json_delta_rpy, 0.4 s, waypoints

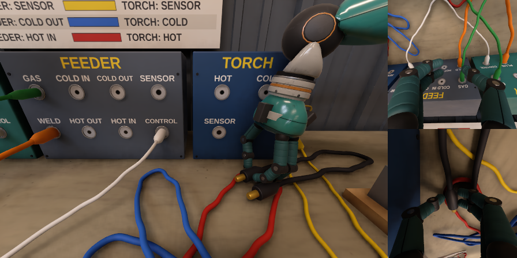R 438 -125 23, -3 18 -98, -95 -33 -3, 23, tips 0 -23 145, 12 17 144, -12 17 144. L 378 301 240, 21 -4 -98, 18 98 0, 34, tips 0 26 145, 12 -25 146, -12 -25 147. Base. Head 0 23. Camera 200 0 211, 92 0 -39, 0 -100 0

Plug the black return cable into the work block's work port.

{"right": {"position": {"x": -0.8, "y": -3.0, "z": 5.0}, "rotation": {"roll": -0.2, "pitch": -0.3, "yaw": -0.2}, "grip": 0.24, "thumb": {"thumb_x": 0.0, "thumb_y": -0.5, "thumb_z": -0.1}, "index": {"index_x": 0.0, "index_y": 5.7, "index_z": 1.1}, "middle": {"middle_x": 0.0, "middle_y": 5.7, "middle_z": 2.0}}, "left": {"position": {"x": 0.5, "y": -0.3, "z": 0.4}, "thumb": {"thumb_x": 0.0, "thumb_y": 0.0, "thumb_z": 0.1}, "index": {"index_x": 0.0, "index_y": 0.6, "index_z": 0.1}, "middle": {"middle_x": 0.0, "middle_y": 0.6, "middle_z": 0.1}}, "base": {"forward": 0.0, "left": 0.1, "turn_left": 0.0}}
